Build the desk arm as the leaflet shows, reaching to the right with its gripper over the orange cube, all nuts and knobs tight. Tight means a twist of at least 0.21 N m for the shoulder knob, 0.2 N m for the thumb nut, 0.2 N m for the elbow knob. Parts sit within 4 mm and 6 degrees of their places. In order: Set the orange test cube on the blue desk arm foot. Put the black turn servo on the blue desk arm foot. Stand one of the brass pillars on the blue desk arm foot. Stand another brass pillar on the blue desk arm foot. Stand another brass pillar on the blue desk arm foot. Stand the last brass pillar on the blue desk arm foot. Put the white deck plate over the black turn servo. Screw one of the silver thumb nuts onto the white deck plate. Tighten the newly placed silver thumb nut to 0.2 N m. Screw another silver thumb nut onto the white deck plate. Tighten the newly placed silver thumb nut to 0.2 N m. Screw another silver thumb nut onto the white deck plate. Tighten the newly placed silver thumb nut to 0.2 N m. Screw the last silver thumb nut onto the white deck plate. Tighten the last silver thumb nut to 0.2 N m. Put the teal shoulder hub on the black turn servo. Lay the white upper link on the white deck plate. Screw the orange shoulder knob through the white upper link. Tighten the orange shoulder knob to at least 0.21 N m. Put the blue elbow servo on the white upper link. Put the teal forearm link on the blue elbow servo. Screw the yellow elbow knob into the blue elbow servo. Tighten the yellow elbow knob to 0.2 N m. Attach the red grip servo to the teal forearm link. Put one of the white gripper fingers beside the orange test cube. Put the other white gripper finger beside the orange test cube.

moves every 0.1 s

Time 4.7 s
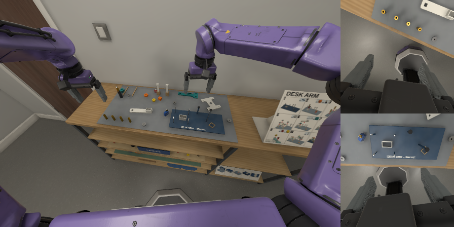C551 R530587352501600499600499504094e584526288 L415590345500600499600500503094e433509267 E496550

hold
E491496
E467488
E433475
E399462
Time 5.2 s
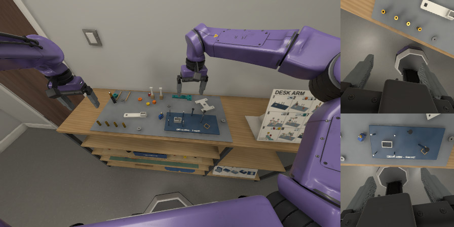C549 R518588355501600500599499514094e578527296 L404590335500600499599500513094e430510259 E490548

E373452
E361447
E364449
E383456
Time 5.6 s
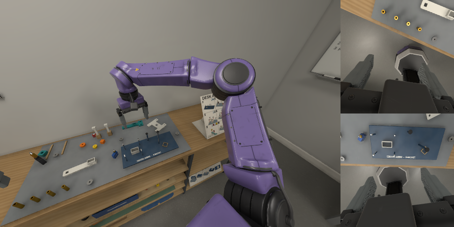C537 R452592345501600500578499563094e533531326 L364594271500600499578500562094e425514219 E460537

E416469
hold
hold
hold
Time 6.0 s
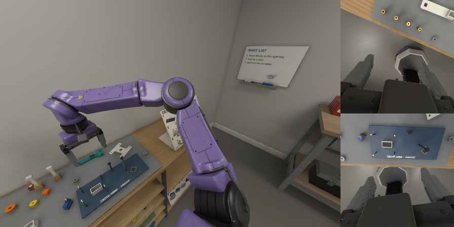C531 R421594327501600501557499582094e504533331 L358597231501600499558500582094e431516198 E443531

hold
hold
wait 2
R514499505500513500500
R529498511500526500500
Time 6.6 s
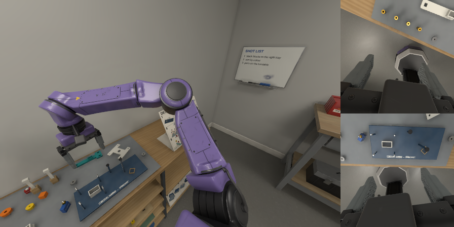C531 R421594326501600501559499581094e505533331 L358597230501600499557500582094e431516197 E443530

R547496517500541500500
R557495520500549500500
R562494521500554500500
R563495521500556500500
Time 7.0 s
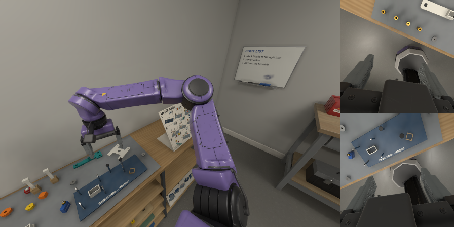C531 R435593332501600500588499547094e523532336 L358597230501600499557500582094e431516197 E443530

R564495521499556499500e563519514
R563496521499556499500e561536520
R561496521499554499500e554550524
R555496519500550499500e545555521
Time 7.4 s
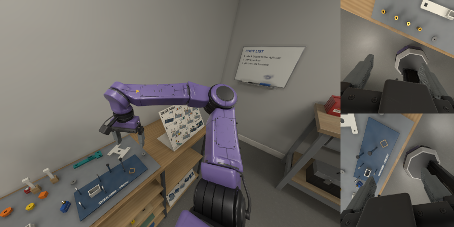C531 R459591340500600499597500474094e544543342 L358597230501600499557500582094e431516197 E443530

R545496516500541498500e533548515
R534497512500531498500e523536508
R520498507500518498500e512520504
hold
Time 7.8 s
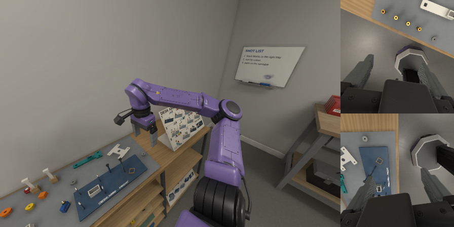C531 R471590345500600498579499439094e554557345 L358597230501600499557500582094e431516197 E443530

hold
hold
hold
R500499500500501500500 B501500501
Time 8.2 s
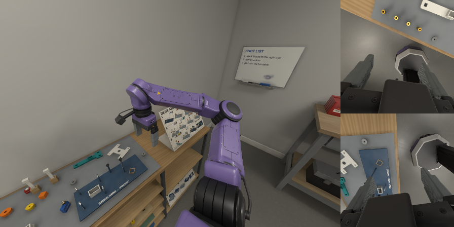C531 R473590345501600498577498436094e555558346 L358597230501600499557500582094e431516197 E443530

B510500509
R500500500 B525501523
R497501501 L497501500 B539501537
R492503502500499499500 B544502542
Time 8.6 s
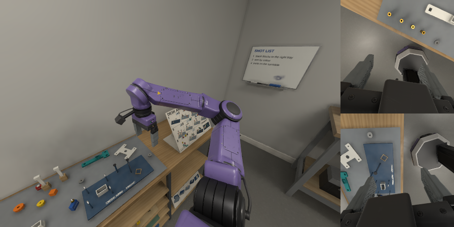C531 R472589346500600499576500435094e548558348 L357596230500600500557501582094e427516198 E443530

B539501537
B525501524
B509500505
R510497497 L509495498 B500500490
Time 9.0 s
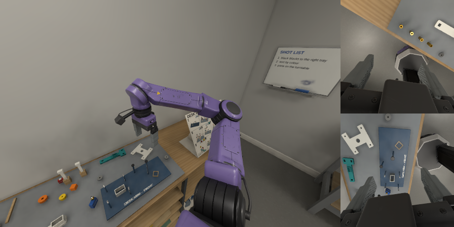C531 R473591345502600498577498436094e557557344 L359598229502600499557500582094e434516196 E443530

B498500476
R503500501 B499500464
B500500452
L497502502 B501500443
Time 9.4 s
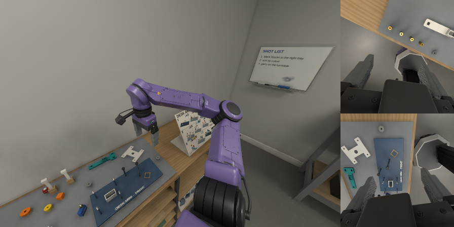C531 R473590345501600499577499436094e555558346 L358597230501600499557500582094e432516197 E443530

R502499500500501500500 L501499501 B501500434
B500500427
L502499501 B499500421
L500500501 B499500418
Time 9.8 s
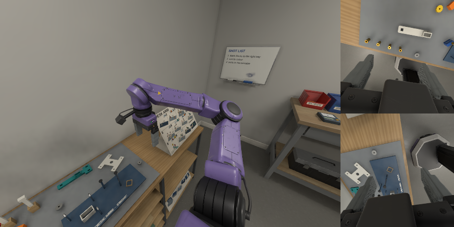C531 R473590345501600499576499435094e558558344 L358597230501600499557500582094e430516200 E443530

R500500500 B500500417
B500500417
B500500420
B500500424
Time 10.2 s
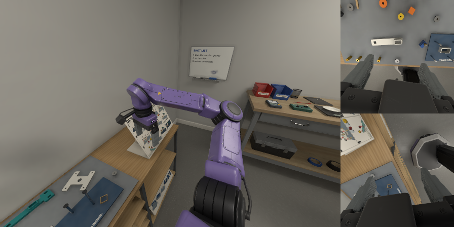C531 R473590345501600499576499435094e555558345 L358597230501600499557500582094e431516198 E443530

B500500430
R499500499 B500500438
B500500448
L500500498 B500500458
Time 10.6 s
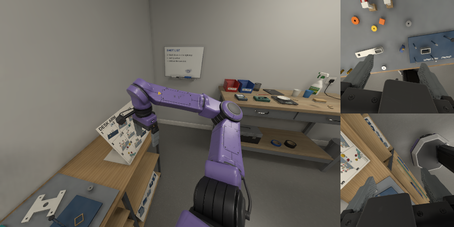C531 R473590345501600499576499435094e555558345 L358597230501600499557500582094e431516198 E443530

B500500470
R499500499 B500500482
L499500498
R498499499
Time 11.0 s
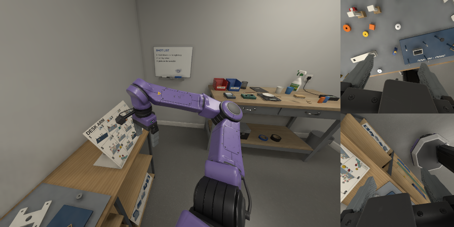C531 R473590345501600499576499435094e555558345 L358597230501600499557500582094e431516197 E443530

hold
hold
R500500500
L501500500
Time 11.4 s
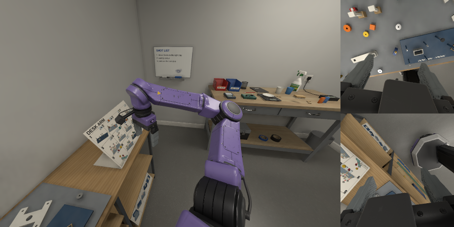C531 R473590345501600499576499435094e555557346 L358597230501600499557500582094e431516197 E443530

hold
hold
hold
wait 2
E510502
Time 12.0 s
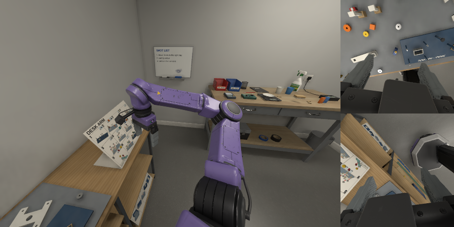C531 R473590345501600499576499435094e554557346 L358597230501600499557500582094e431516197 E443530

E531507
E561514
E594522
E623529
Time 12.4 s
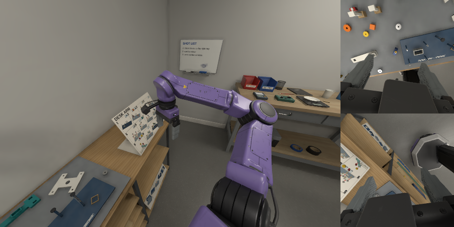C534 R503589348500600499558499418094e582556328 L363596265500600499576500565094e425515215 E457534

E646535
E661538
E668540
E666539
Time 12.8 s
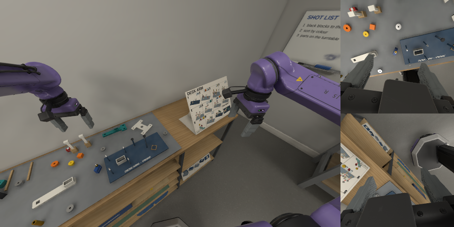C543 R575585322499600499496499400094e625553257 L413592341500600499600500505094e432512264 E495543

E654537
E635532
E608526
E576518
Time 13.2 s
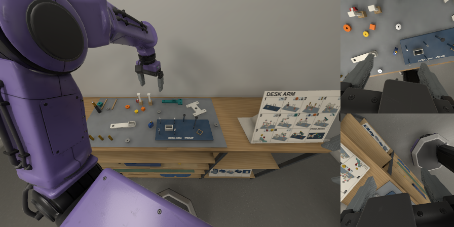C551 R611583269499600499444499417094e620550188 L484590371499600499588500452094e460509295 E527550

hold
hold
hold
hold
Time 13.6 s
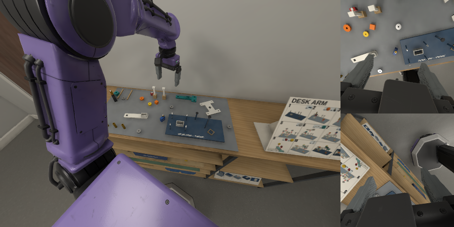C552 R615582257499600499435499424094e615550175 L499589372499600499582500443094e467509299 E533552

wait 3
E495499
E476492
E445481
E410468
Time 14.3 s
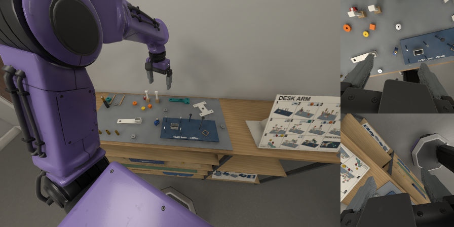C550 R612583266499600499441499419094e619550184 L488590371499600499586500450094e462509296 E528550

E380457
E361451
E355449
E365453
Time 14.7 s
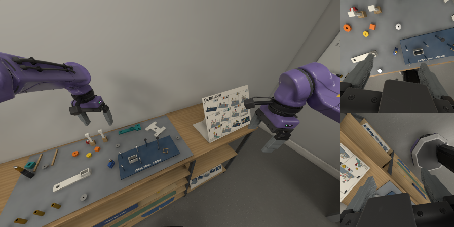C540 R580586316499600499490499401094e627554249 L420593346500600499600500499094e435513267 E498540

E389461
E425474
hold
hold
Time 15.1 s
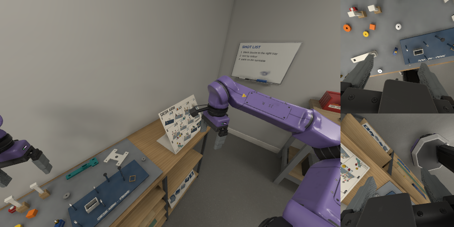C532 R540589340500600499529499404094e609557296 L381596306500600499592500538094e425516239 E476532

hold
hold
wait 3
E509503
E532511
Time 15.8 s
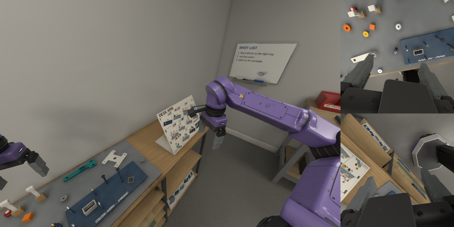C532 R541589340500600499529499404094e609557296 L381596306500600499593500538094e425516239 E476532

E565522
E600534
E628544
E643549
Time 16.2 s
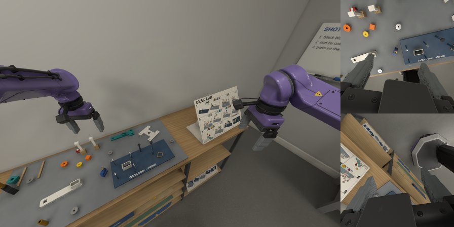C540 R581586316499600499489499401094e627554248 L421593346500600499600500499094e435513267 E499540

E645550
E631545
E605536
E568523
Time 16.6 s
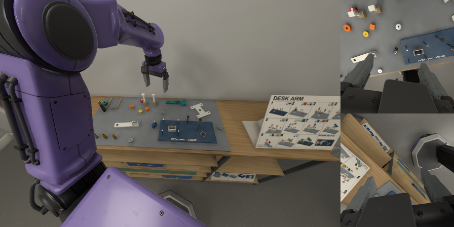C549 R611583269499600499444499417094e620551188 L484590371499600499588500452094e460510294 E527549

hold
hold
hold
hold
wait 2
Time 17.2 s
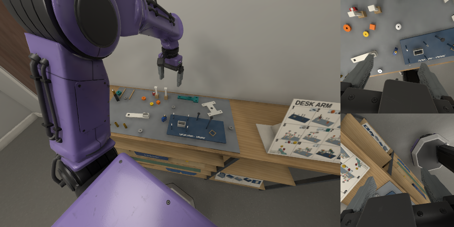C552 R615582255499600499434499425094e614550173 L501589372499600499581500442094e468509299 E534552

L493510507500500500460
L485522515500500500460
L476536524500499500460
L471543529500499500476
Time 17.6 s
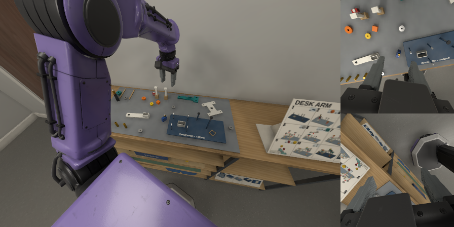C552 R615582255499600499434499425094e614550174 L499594375499600499581500442052e467511304 E534552

L468547531
L467548531500499500500
L469549530
L471551529501499500500
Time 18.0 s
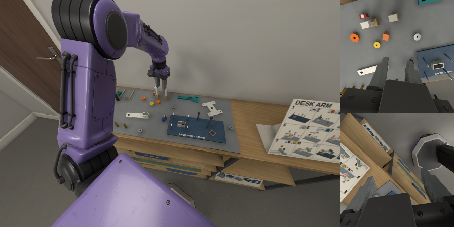C552 R615582255499600499434499425094e614550173 L488610385499600498582500443037e465518316 E534552

L478552523501499500500
L484552517
L491551509
L496548504
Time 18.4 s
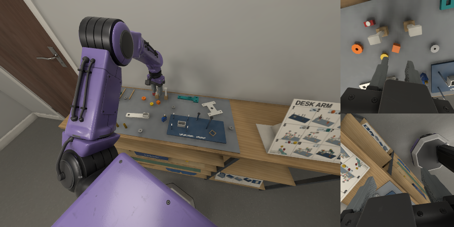C552 R615582255499600499434499425094e614550173 L481628393499600498582500443037e464528326 E534552

L499540501
L500530500
L500517500
hold
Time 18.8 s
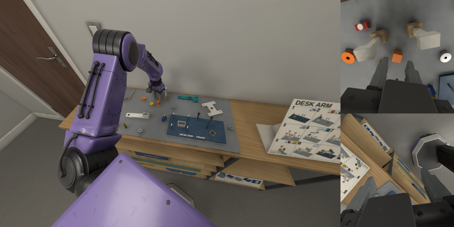C552 R615582255499600499434499425094e614550173 L480641394499600499582500443037e465534330 E534552

hold
hold
hold
L500509501500504500500
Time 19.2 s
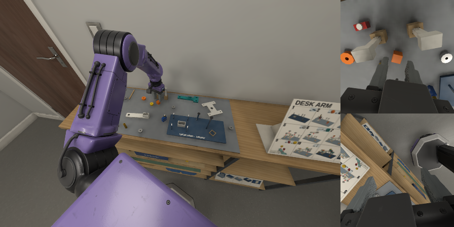C552 R615582255499600499434499425094e614550173 L480642394499600499582500443037e465534330 E534552

L500519502500507500500
L500524502500507500500
L500521501
L501513500
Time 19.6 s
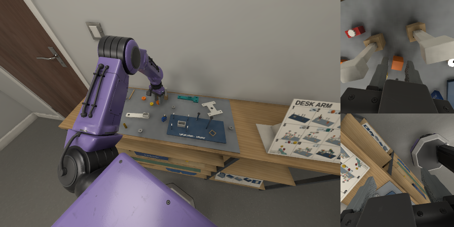C552 R615582255499600499434499425094e614550173 L480648394499600499579500438037e465538333 E534552

hold
hold
L500500500
L500500500500500500463
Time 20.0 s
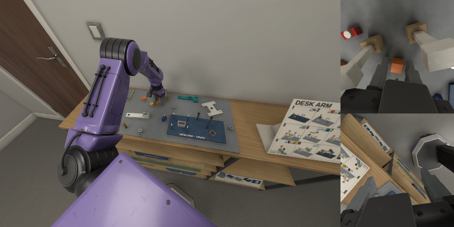C552 R615582255499600499434499425094e614550173 L481650394499600499578500438037e466539334 E534552

hold
hold
hold
L499493500
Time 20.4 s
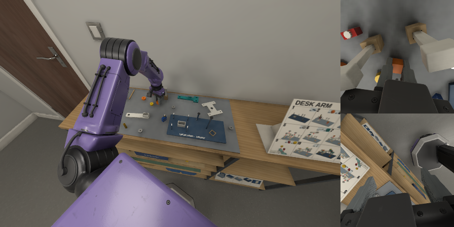C552 R615582255499600499434499425094e614550173 L481650394499600499578500438021e466539333 E534552

L499481500
L499472500
L500471500
L500478500
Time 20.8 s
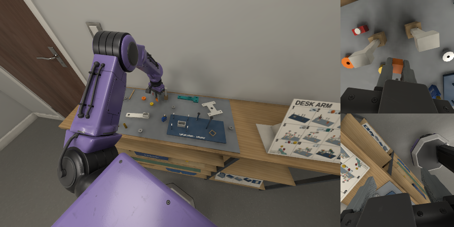C552 R615582255499600499434499425094e614550173 L480643394499600500578500438021e465535331 E534552

L500488500
hold
L500500500
hold
hold
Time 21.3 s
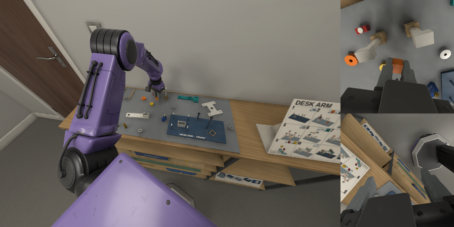C552 R615582255499600499434499425094e614550173 L480640394499600499578500438021e464533330 E534552

L513495490500508500500
L526490480500516500500
L541485470500525500500
L547483464500528500500
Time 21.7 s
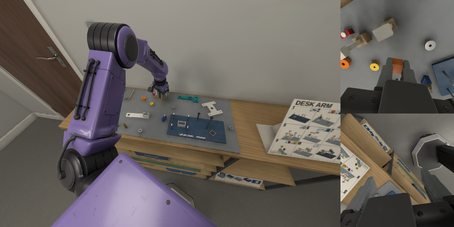C552 R615582255499600499434499425094e614550173 L487637389499600500568500427021e466529327 E534552

L551482461500531500500
L552481461500531500500
L552481461499532500500
L552481460499531500500e515486479
